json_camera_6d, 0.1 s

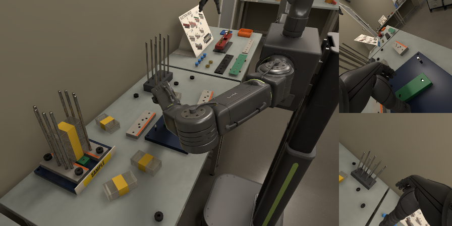R 203 -516 1157, 0 79 61, -91 -26 33, 81, tips 13 -10 103, 18 89 104, 3 89 105, -11 90 102, -24 88 86. L 19 15 982, -3 78 63, -35 58 -74, 72, tips 13 3 104, 18 -82 106, 4 -81 105, -10 -82 102, -23 -81 89. Base. Camera 691, 1 -79 -61
{"right": {"position": [0.203, -0.516, 1.157], "rotation": [-0.420, 0.550, -0.722, -0.908, -0.258, 0.331], "gripper": 0.081, "thumb": [0.013, -0.010, 0.103], "index": [0.018, 0.089, 0.104], "middle": [0.003, 0.089, 0.105], "ring": [-0.011, 0.090, 0.102], "little": [-0.024, 0.088, 0.086]}, "left": {"position": [0.019, 0.015, 0.982], "rotation": [0.937, 0.242, -0.250, -0.347, 0.578, -0.739], "gripper": 0.072, "thumb": [0.013, 0.003, 0.104], "index": [0.018, -0.082, 0.106], "middle": [0.004, -0.081, 0.105], "ring": [-0.010, -0.082, 0.102], "little": [-0.023, -0.081, 0.089]}, "base": [0.000, 0.000, 0.000]}

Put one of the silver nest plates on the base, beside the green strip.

{"right": {"position": [0.203, -0.516, 1.157], "rotation": [-0.420, 0.550, -0.722, -0.908, -0.258, 0.331], "gripper": 0.081, "thumb": [0.013, -0.010, 0.103], "index": [0.018, 0.089, 0.104], "middle": [0.003, 0.089, 0.105], "ring": [-0.011, 0.090, 0.102], "little": [-0.024, 0.088, 0.086]}, "left": {"position": [0.003, 0.012, 0.985], "rotation": [0.982, 0.144, -0.124, -0.187, 0.606, -0.773], "gripper": 0.072, "thumb": [0.013, 0.003, 0.104], "index": [0.018, -0.082, 0.106], "middle": [0.004, -0.081, 0.105], "ring": [-0.010, -0.081, 0.102], "little": [-0.024, -0.082, 0.089]}, "base": [0.000, 0.000, 0.000]}
